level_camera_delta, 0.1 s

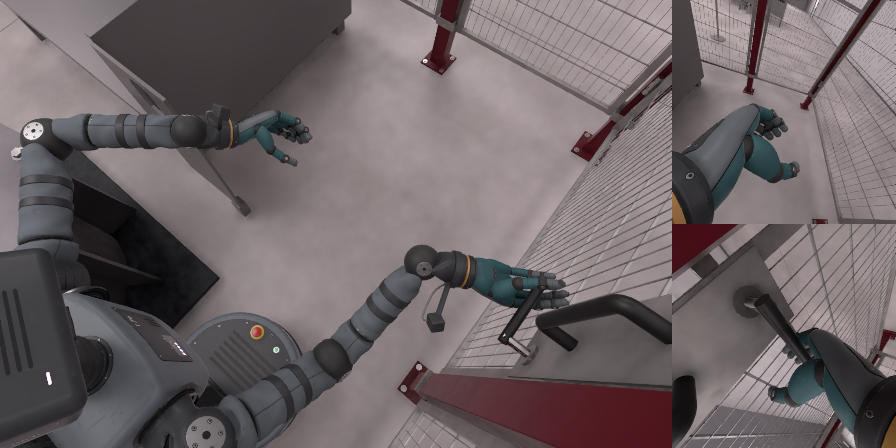R 332 658 117, 85 -51 -10, 49 85 -21, 58, tips 15 13 124, 19 87 125, 4 85 125, -12 81 121, -28 83 109. L -116 721 440, 74 57 -36, -37 -9 -92, 52, tips 15 -13 124, 21 -80 125, 4 -80 126, -12 -81 122, -28 -83 110. Camera 1576, -5 94 35, 100 5 0

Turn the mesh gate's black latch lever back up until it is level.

R484524518500502502509t500500501i503521497m500496500r500500500l500499500 L503500499500500500499t500500500i500500500m500500500r500500499l500499500
